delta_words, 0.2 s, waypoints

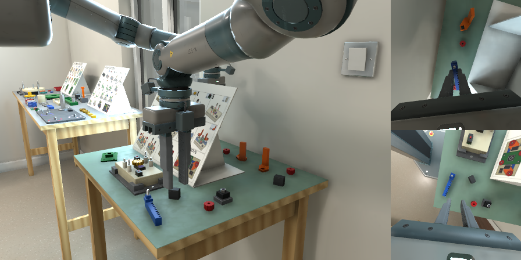R -44 276 616, -1 100 0, 77 1 63, 30. L 61 263 1133, 1 100 1, -55 1 -83, 14. Base. Camera 367, 0 25 97, 100 0 0

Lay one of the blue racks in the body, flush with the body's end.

R right 19 down 6 near 43 cw 14 L left 12 up 65 near 20 tipnear 1 cw 2 tipleft 1 close 5 B500500500
